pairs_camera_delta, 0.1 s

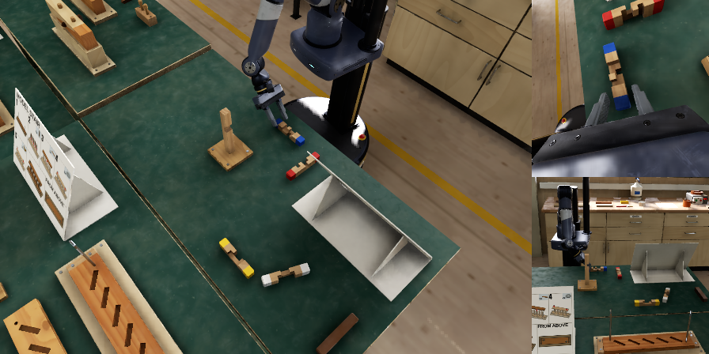R 52 -217 1452, 43 83 36, -75 55 -37, 43. Base. Camera 1902, 0 -56 -83

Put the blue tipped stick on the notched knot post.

position x=+6 y=+10 z=+10 rotation rx=+0.6 ry=+0.0 rz=+0.0 grip=-3
